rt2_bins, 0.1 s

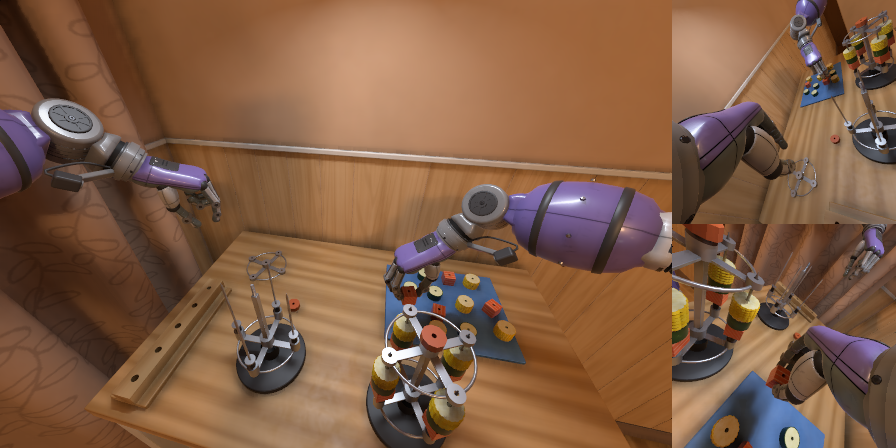R 456 -153 125, 0 0 -100, 0 100 0, 24, tips 15 28 124, 23 67 125, 6 67 125, -10 42 56. L 524 261 262, 13 -10 -99, -36 92 -14, 10, tips 15 -29 124, 15 -65 125, 7 -43 74, -10 -40 66. Base. Camera 116 0 533, 82 0 -57, 0 -100 0

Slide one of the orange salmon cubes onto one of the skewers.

0 130 136 140 128 128 126 232 128 128 128 128 128 128 128 128 128 128 128 128 128 128 128 128 128 128 229 128 128 128 128 128 128 128 128 128 128 128 128 128 128 128
